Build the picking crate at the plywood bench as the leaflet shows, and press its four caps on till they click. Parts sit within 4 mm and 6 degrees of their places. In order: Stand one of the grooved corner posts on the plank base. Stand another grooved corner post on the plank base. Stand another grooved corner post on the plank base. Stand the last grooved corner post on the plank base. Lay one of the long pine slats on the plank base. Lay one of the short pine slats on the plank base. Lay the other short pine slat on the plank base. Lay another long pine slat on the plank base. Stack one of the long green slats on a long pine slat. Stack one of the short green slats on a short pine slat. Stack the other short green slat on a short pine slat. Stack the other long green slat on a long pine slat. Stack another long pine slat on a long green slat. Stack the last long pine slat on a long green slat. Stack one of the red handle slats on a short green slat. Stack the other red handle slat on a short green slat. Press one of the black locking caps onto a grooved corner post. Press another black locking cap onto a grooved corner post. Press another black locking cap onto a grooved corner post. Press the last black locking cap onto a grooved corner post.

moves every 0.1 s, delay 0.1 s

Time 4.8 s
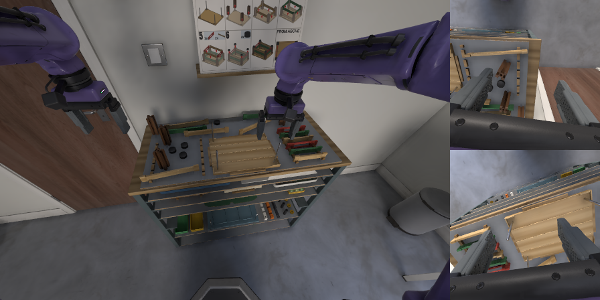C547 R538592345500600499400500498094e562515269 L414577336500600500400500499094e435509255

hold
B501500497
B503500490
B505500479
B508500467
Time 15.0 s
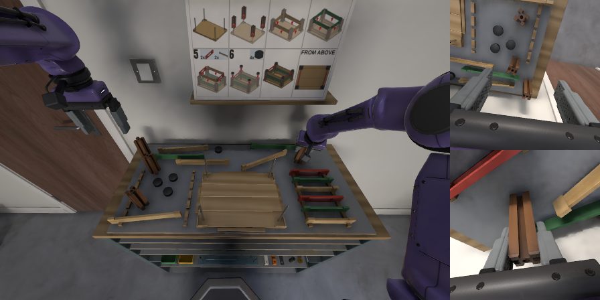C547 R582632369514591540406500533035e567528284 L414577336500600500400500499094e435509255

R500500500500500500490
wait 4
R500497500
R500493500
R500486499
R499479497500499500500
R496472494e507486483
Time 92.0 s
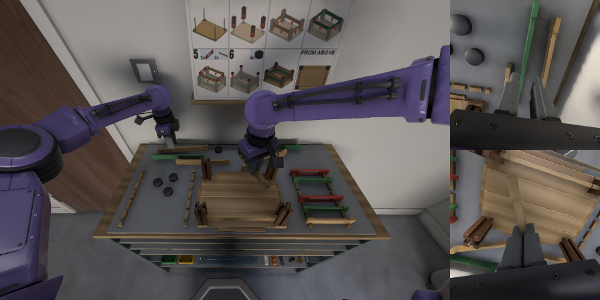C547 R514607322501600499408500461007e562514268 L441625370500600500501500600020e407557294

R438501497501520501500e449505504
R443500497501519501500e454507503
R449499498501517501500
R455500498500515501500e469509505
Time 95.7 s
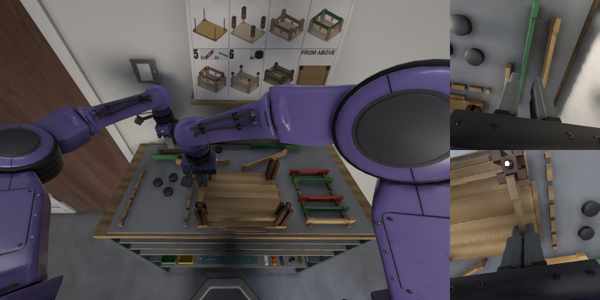C547 R479623320500600499400500500007e536525277 L441625370500600500501500600020e407557294

R500529500e500515516
R500529501e500516516
R500528501e500517515
R500526501e501516515
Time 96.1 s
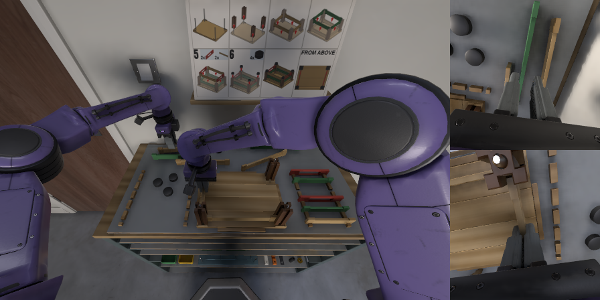C547 R479633320500600499400500500007e535530282 L441625370500600500501500600020e407557294

R500523500e500514512
R500518500e498510508
R500514500e497507505
R501510499
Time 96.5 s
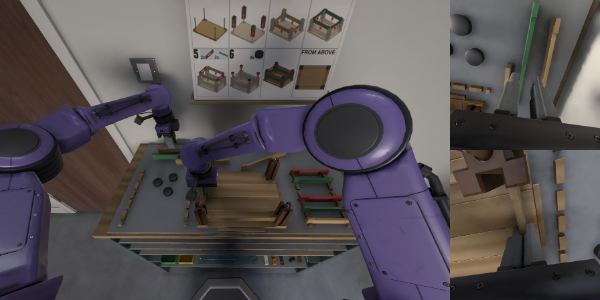C547 R479640320500600499400500500007e535534285 L441625370500600500501500600020e407557294

R501507499
R501504499
hold
hold
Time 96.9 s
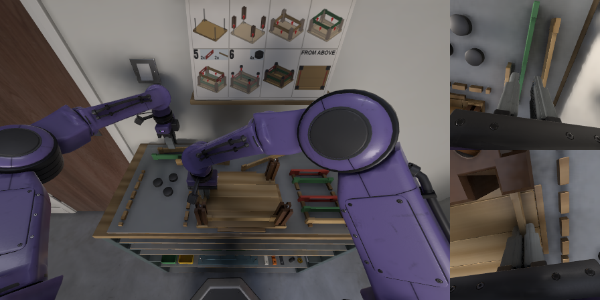C547 R479642320500600499400500500007e535535286 L441625370500600500501500600020e407557294

R500501500500500500517
hold
R500500500
hold
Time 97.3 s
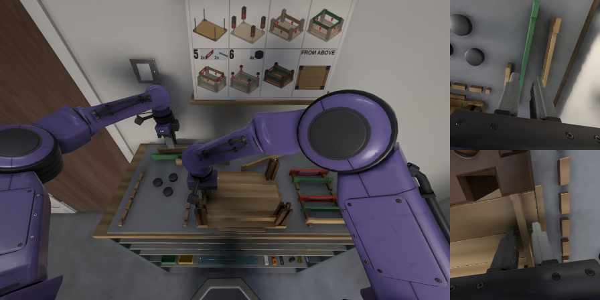C547 R479643320500600499400500500024e535535286 L441625370500600500501500600020e407557294

hold
R500496500
R500491500
R500482499
R500475498
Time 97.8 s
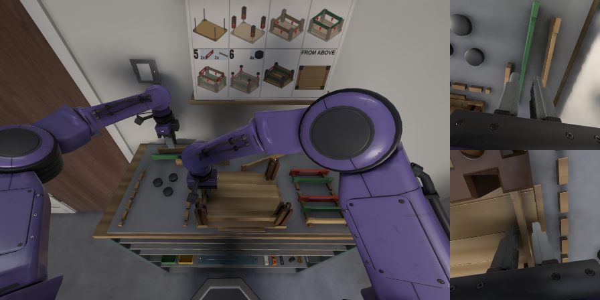C547 R479640320500600499400500500024e535534285 L441625370500600500501500600020e407557294

R500470498
R500469499
R500474499
R500482499
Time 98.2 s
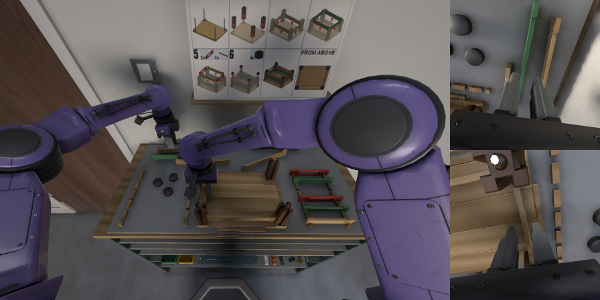C547 R479630319500600500400500500024e538529282 L441625370500600500501500600020e407557294

R501490500
hold
hold
hold
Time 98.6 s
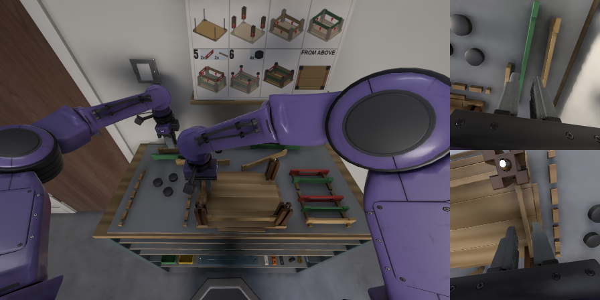C547 R479628319500600499400500500024e539528281 L441625370500600500501500600020e407557294

R502497500
R504494500500499500500
R509490500500497500500
R513485500500496500500
R518480501500495500500e522491497
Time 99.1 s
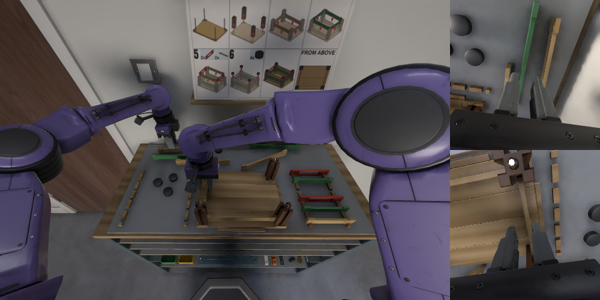C547 R481625320500600499400500498024e542526281 L441625370501600500501500600020e407557294

R522476501500493500500
R528472501500491500500
R533469500500490500500
R537471500500488499500
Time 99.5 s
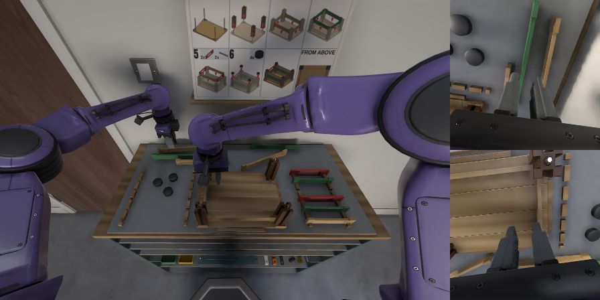C547 R490616320499600500401499489024e552522278 L441625370501600500501500600020e407557294

R540475499500486499500
R543483499499484499500e544496493
R546491499499482500500
R549496499499480500500
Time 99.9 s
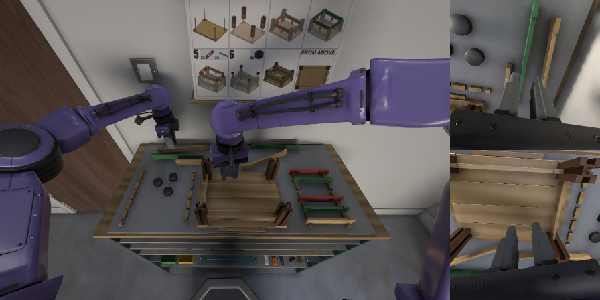C547 R504609320500600500404500472024e566520276 L441625370501600500501500600020e407557294

R552498499500479500500
R553499499500478499500
R554500499500477499504e551513490
R554501499500477499500e551516488
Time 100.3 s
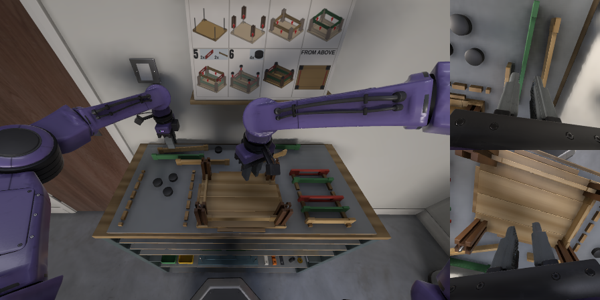C547 R521609319500600500414500449027e583522272 L441625370501600500501500600020e407557294

R555501498500477499500e551519486
R555501498500477499497e548520482
R554502497499478499500e547523480
R554503495499478499500
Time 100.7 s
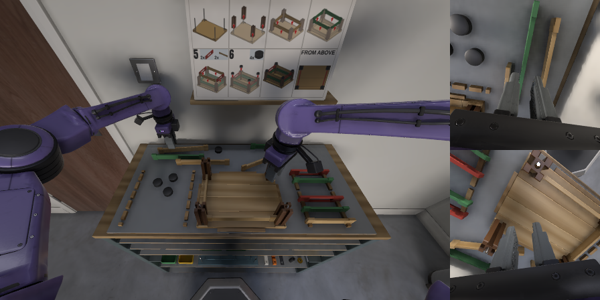C547 R539609319500600500431500428025e600529266 L441625370500600500501500600020e407557294

R553503493500478499500
R552505492500478499500
R550507490500478499500
R549510488499478499500e539543473
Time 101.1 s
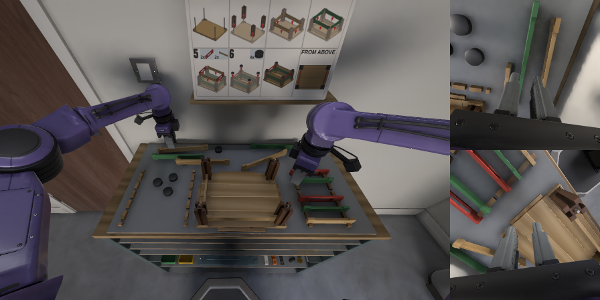C547 R557610317500600500451500413025e614539258 L441625370501600500501500600020e407557294

R547512486499479499500e539555473
R544514483499480499500e537565473
R540517480500481499504e531570471
R535520477500483499500e523572471
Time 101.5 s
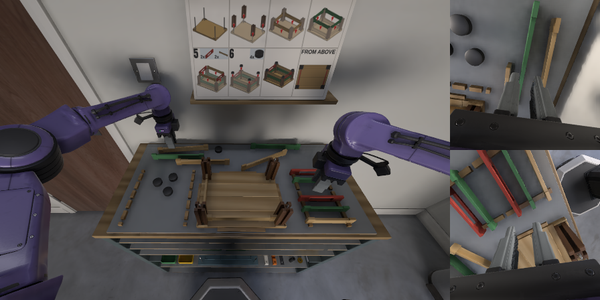C547 R572614311500600500474500404027e627559248 L441625370500600500501500600020e407557294

R531523474500484499500
R528524473500486499497
R525524473500487499500
R521526477499489499500
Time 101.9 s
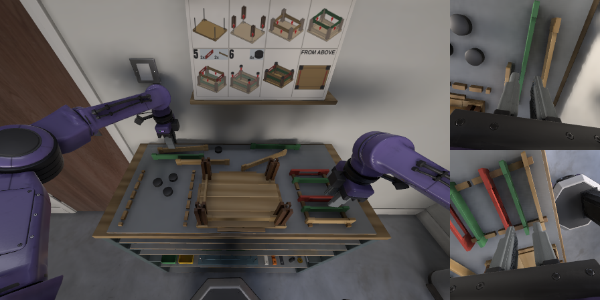C547 R581622303500600501491501400026e631583236 L441625370500600500501500600020e407557294

R516528481499491499500
R510531487499494499500
R506532493
R503532496
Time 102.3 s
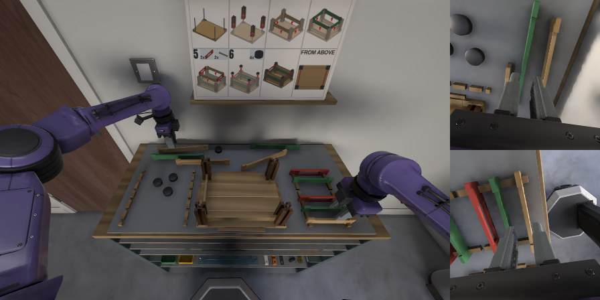C547 R586632298500600500499500400026e629595228 L441625370500600500501500600020e407557294

R502530498e494519491
R501528499
R500524500
R500519499
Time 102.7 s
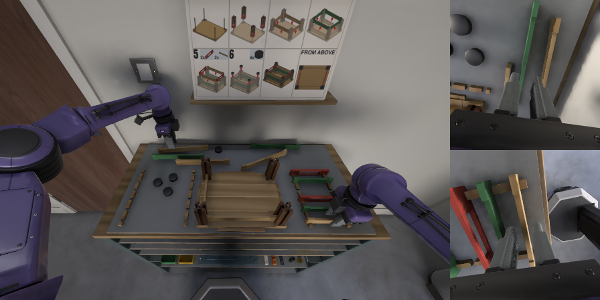C547 R586642298500600499499499400026e627601226 L441625370500600500501500600020e407557294

R500512500
R500506500
R500503500
hold
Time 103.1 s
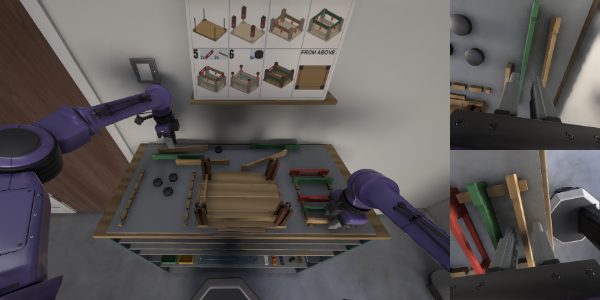C547 R586645297500600500499500400026e626602225 L441625370500600500501500600020e407557294

hold
hold
R500500500500499500474
hold
hold
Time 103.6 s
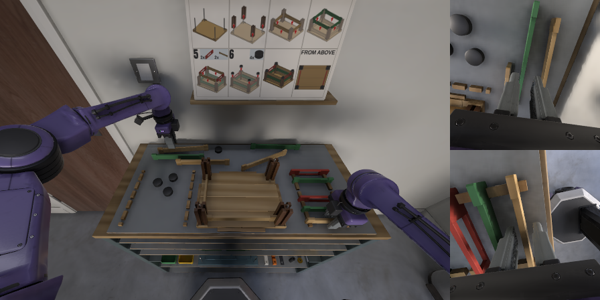C547 R586645298500600500500500400009e626603225 L441625370500600500501500600020e407557294

hold
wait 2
R500496500
R500492500
R500486500
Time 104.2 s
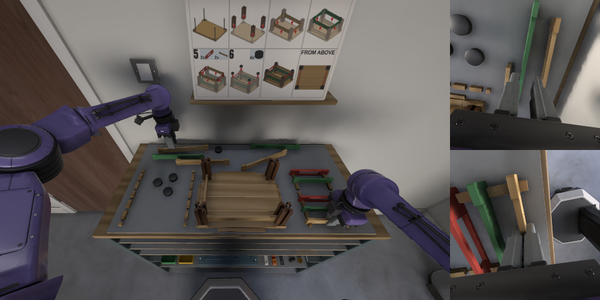C547 R586645298500600500500500400007e627602225 L441625370500600500501500600020e407557294

R499480500
R500472500
R499466500500501500500
R498464500500503500500
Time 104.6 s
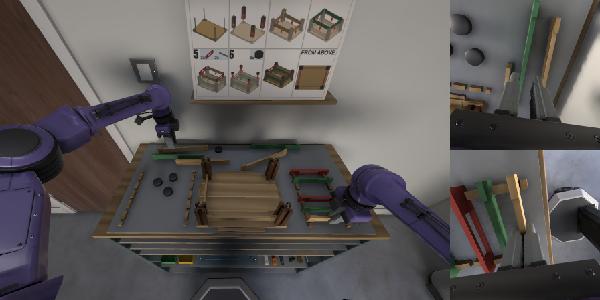C547 R586637298500600500500500400007e628598227 L441625370500600500501500600020e407557294

R496465502500505500500
R495472504500508500500
R493477506500510500500
R491481507500513500500
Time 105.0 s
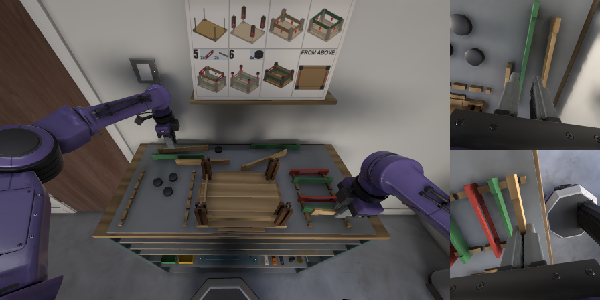C547 R585627298501600500494500400007e630590231 L441625370500600500501500600020e407557294

R489482509500516500500
R488480510500518500500
R487478511500520500500
R485477512500522500500
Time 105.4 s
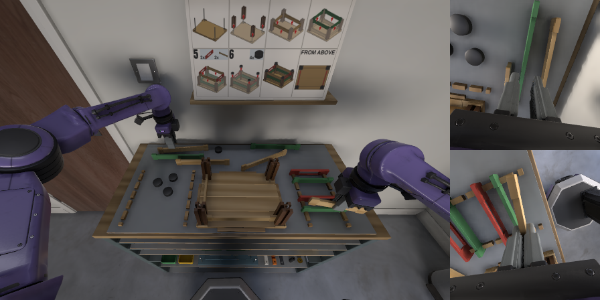C547 R581620301501600500475500403007e631581237 L441625370500600500501500600020e407557294

R484477513500523501500
R483478513500523501500
R482481512500522501500
R481484512500522500500
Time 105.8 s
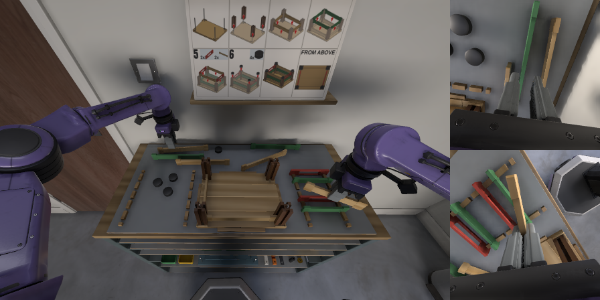C547 R576613305501600499451500413007e630570244 L441625370500600500501500600020e407557294

R480486512500523500500
R479489512500523500500
R478491511500523500500
R477493510501522500500
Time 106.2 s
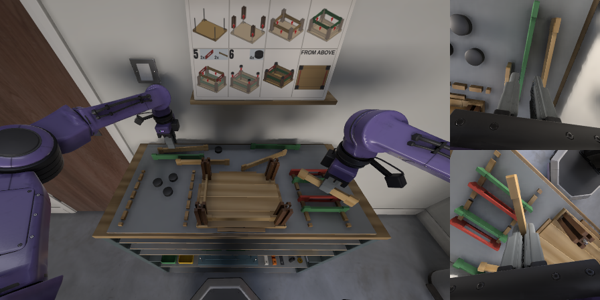C547 R569608309501600499430500429007e626559250 L441625370500600500501500600020e407557294

R476495510501523500500
R475496510501523501500
R474498510500523501500
R473499510500522501500
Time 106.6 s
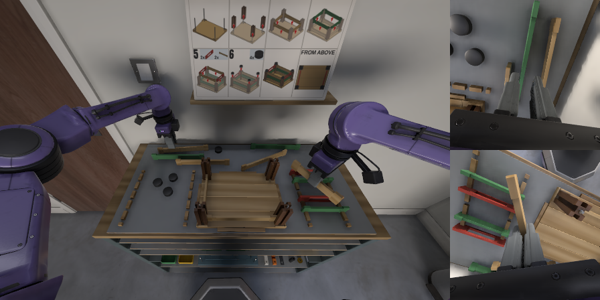C547 R561606313501600499413500450007e621550256 L441625370500600500501500600020e407557294

R473500510500522500500
R474501510500522500500
R475501510501521500500
R477501508501519501500
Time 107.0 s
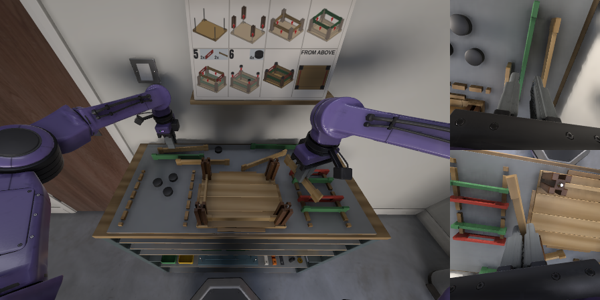C547 R552606316501600499403501474007e613541263 L441625370500600500501500600020e407557294

R480501507501517501500
R483502505500514501500
R486503504500511500500
R489507503500508500500
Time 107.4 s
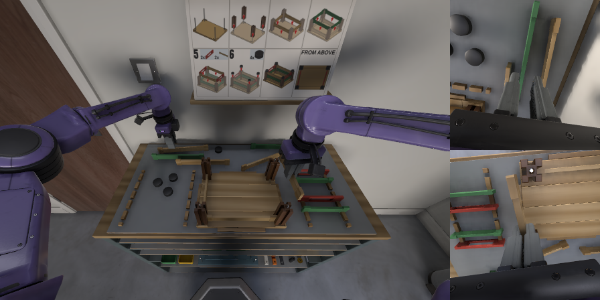C547 R545607319500600499400500494007e608537266 L441625370500600500501500600020e407557294

R492512502500506500500
R495514501
R498513501
R499511500
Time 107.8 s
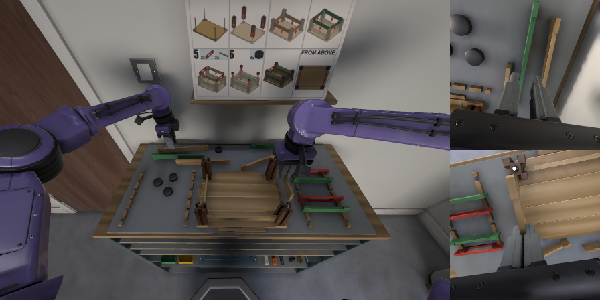C547 R543611319501600499400501500007e606536269 L441625370500600500501500600020e407557294

R500509500
R500506500
hold
hold
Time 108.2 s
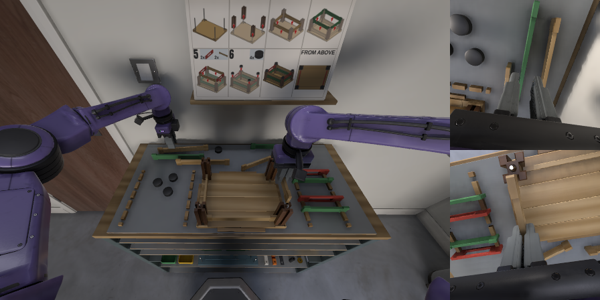C547 R543614319500600499400500500007e606537269 L441625370500600500501500600020e407557294

hold
R501501500501501500500
R501502501
R501503501
R501504501
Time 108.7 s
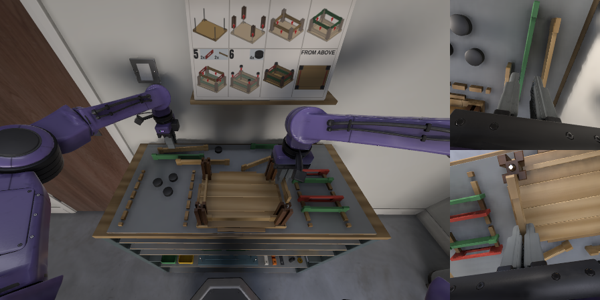C547 R543614320500600500400500501007e606537269 L441625370500600500501500600020e407557294

R501505500
R501506500e503506502
R500507500
R500507500
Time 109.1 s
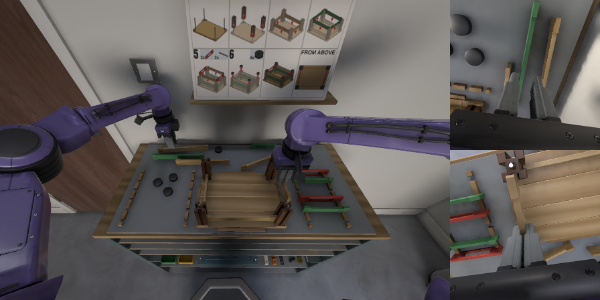C547 R543616320500600500400500501007e606538270 L441625370500600500501500600020e407557294

hold
hold
hold
hold
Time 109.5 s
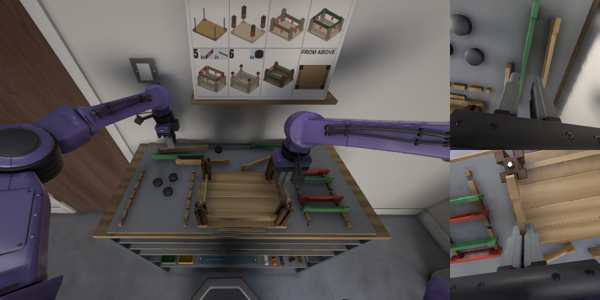C547 R543617320500600500400500501007e606539270 L441625370500600500501500600020e407557294

R500502499
R500505499
R500510499
R500514499
R500519500
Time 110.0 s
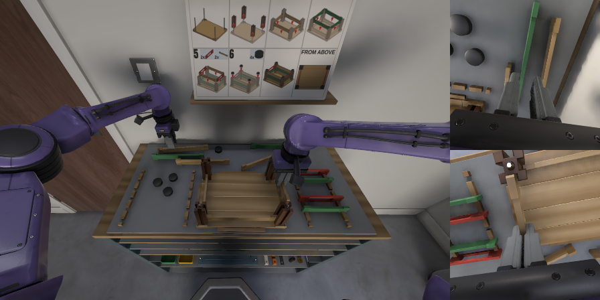C547 R543620320500600500400500501007e606539271 L441625370500600500501500600020e407557294

R500523500
R500527500
R500529500e500512510
R500530500
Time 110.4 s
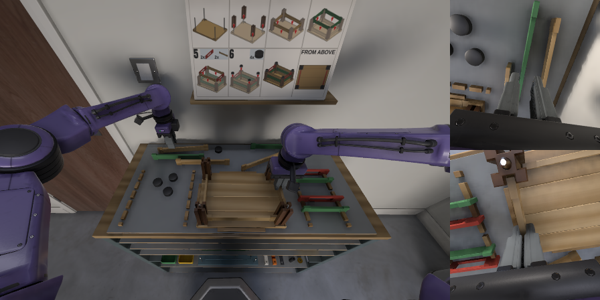C547 R543628320500600500400501501007e606542274 L441625370500600500501500600020e407557294

R499529500
R499526500
R499523500
R499518500
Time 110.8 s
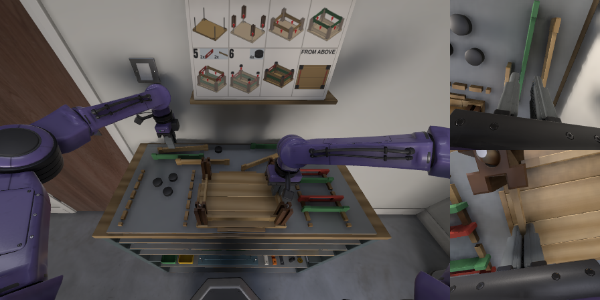C547 R543637320501600500400501501007e604545278 L441625370500600500501500600020e407557294

R500514500
R500510500
R501507500
hold
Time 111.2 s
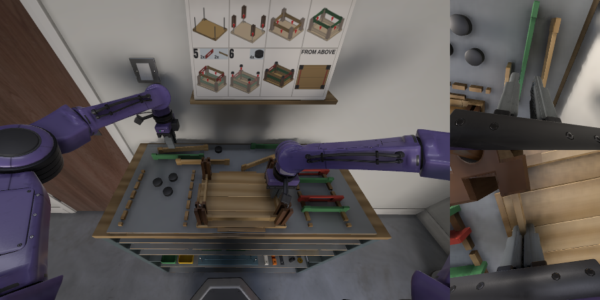C547 R543642320500600500400500501007e604546279 L441625370500600500501500600020e407557294

hold
hold
R500501500500500500517
hold
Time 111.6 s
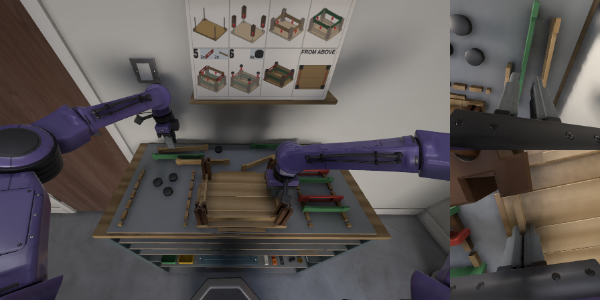C547 R543642320500600500400500501021e604546279 L441625370500600500501500600020e407557294

hold
hold
R500497499
R500493499e504500497
R500486499
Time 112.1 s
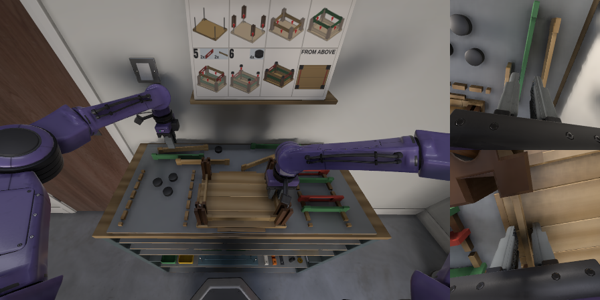C547 R543641320500600500400500501024e604546279 L441625370500600500501500600020e407557294

R500478499
R501472499
R500468499
R500471499
